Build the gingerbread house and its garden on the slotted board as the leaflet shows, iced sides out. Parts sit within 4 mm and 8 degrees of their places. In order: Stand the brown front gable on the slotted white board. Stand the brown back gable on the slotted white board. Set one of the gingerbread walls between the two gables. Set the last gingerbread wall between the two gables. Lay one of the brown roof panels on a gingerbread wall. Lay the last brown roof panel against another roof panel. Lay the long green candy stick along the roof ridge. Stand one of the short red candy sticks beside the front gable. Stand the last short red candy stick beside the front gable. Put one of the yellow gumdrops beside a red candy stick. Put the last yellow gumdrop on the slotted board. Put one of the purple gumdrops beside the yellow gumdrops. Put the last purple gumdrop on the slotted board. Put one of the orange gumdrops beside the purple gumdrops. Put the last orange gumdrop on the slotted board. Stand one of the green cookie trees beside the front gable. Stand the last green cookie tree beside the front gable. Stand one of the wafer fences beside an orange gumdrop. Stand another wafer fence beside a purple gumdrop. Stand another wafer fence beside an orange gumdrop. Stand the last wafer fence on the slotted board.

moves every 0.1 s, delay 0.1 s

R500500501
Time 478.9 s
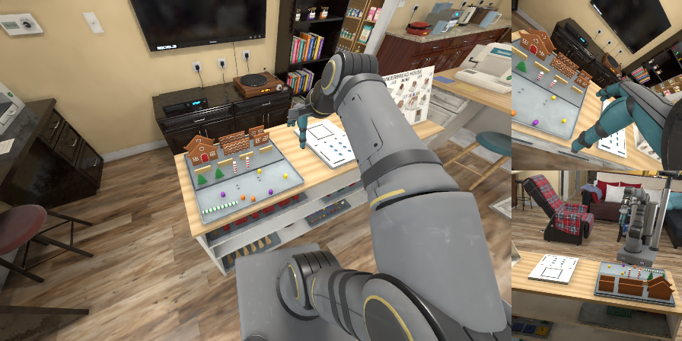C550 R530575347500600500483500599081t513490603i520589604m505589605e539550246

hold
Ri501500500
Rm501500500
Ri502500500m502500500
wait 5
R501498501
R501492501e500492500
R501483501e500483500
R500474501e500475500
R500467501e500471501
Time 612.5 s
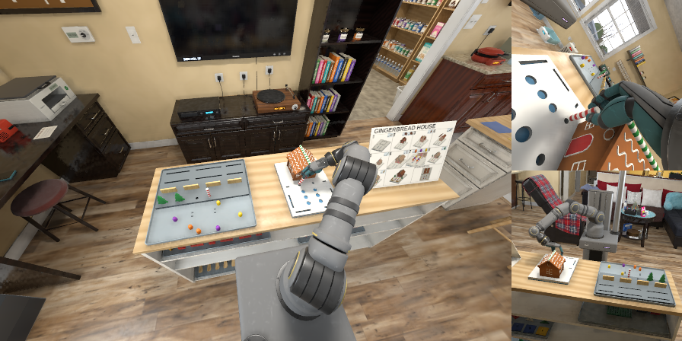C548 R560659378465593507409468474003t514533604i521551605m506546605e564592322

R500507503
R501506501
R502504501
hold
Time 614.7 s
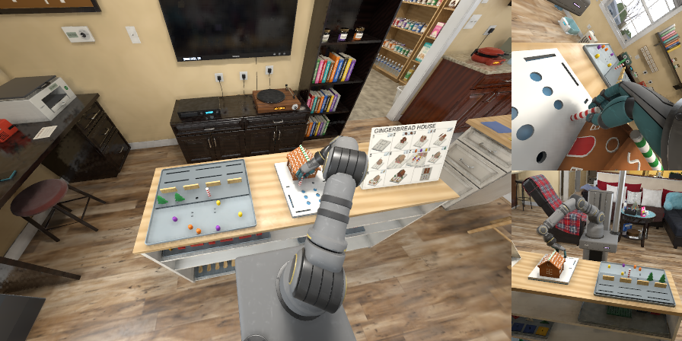C550 R556660376490599511404493472003t513533604i520551605m506546605e555578320

Rt500502500i500498500
Rt500499500i500501500m500501500
R500500500t500499500i500501500m500502500
R500497500t500498500i499502500m500503500
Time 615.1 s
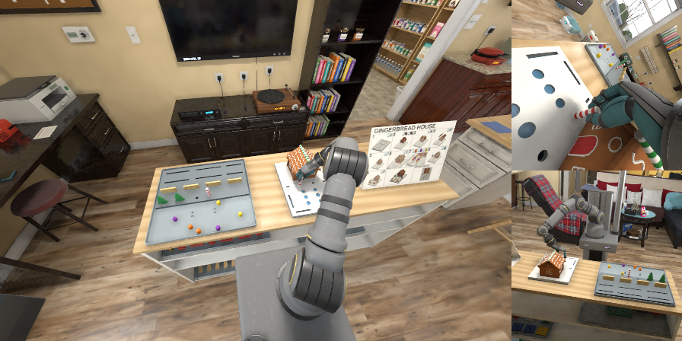C550 R557661376490599512404494471005t513532605i521552605m506546605e555578320

R500489500t500497500i500502500m500503501
R500480500t500493500i500506500m500508501
R500474500t500491500i500507500m500509500
R500473500i500505500
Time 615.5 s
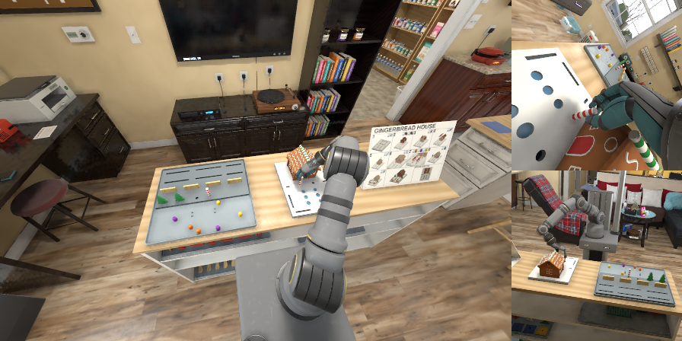C550 R557658376490599512404493471012t513529605i520555605m506551605e555577319

R500480500t500495500i500501500
Ri500498500
hold
hold
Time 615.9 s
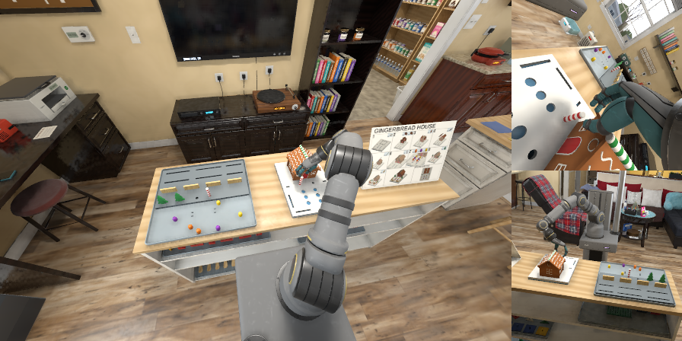C550 R557652376490599513404494471025t513521605i520559605m506558605e555574317

hold
hold
R490499494500501500500t500496500i500503500m500504500
R479498489500503499500
R463497484499508497500t500497500i500503500
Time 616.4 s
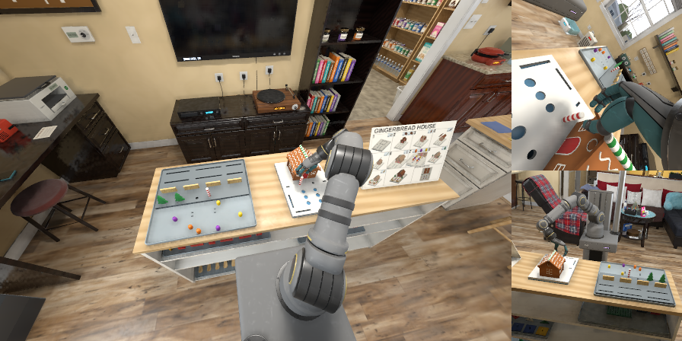C550 R556651376490599512404493471026t513520605i520559605m506558605e554573317

R450497482498515494500
R441498483495522489500
R437499485492528485500
R437499488490532484500
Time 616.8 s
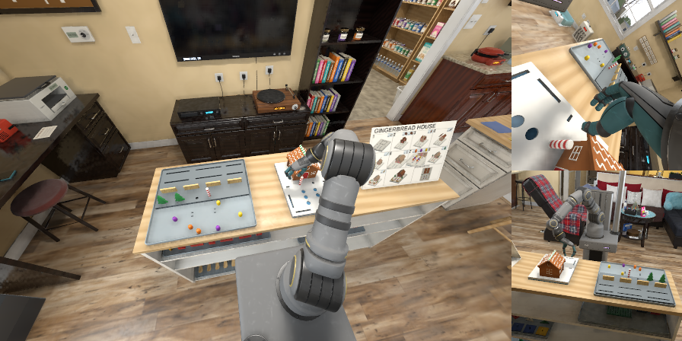C550 R543651371497599511401499485032t512517605i520561605m506562605e547564310

R439500491488535484500
R441500494488537485500
R443500496488538487500
R442500496492539490500
